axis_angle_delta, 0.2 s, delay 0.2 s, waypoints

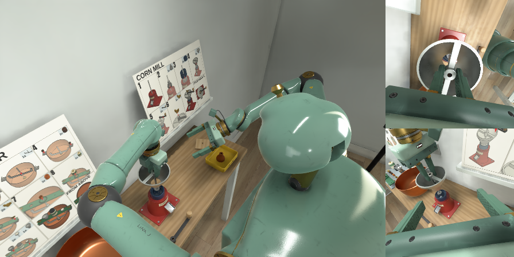R 454 -152 297, 54 70 -47, 79 -61 0, 109. L 502 20 249, 0 0 -100, -99 -11 0, 22. Base. Camera 32 344 954, 49 -57 -66, -76 -65 0

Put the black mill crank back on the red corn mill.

right position: 0.0 0.0 0.0; rotation: -0.42 0.16 -0.89 0.2
left position: 0.0 -0.1 -0.9; rotation: -0.71 0.10 0.70 0.2; gripper: 0.0
base: 0.0 0.0 0.0
